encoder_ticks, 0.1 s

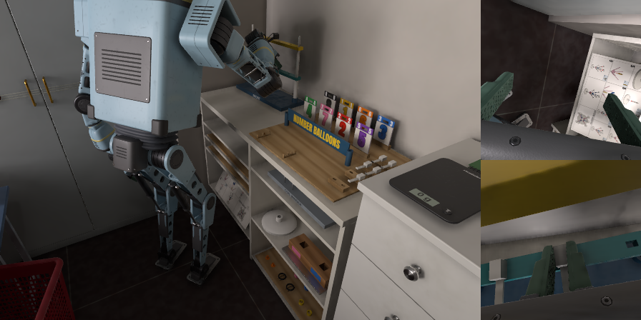R joints 60 18 -37 90 0 -94 59, 638 -243 951, 61 -35 -72, -50 -86 -1, 15. L joints 1 26 -48 46 -137 -21 -115, 132 298 441, 55 -22 -80, 66 -48 58, 110. Torso joints 474. Base. Camera -882 -819 1435, 74 39 -55, 45 -89 -3
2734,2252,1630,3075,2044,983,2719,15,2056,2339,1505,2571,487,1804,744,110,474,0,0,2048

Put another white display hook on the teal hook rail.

2729,2252,1629,3071,2042,991,2722,0,2056,2340,1505,2571,487,1804,744,110,474,0,0,2048
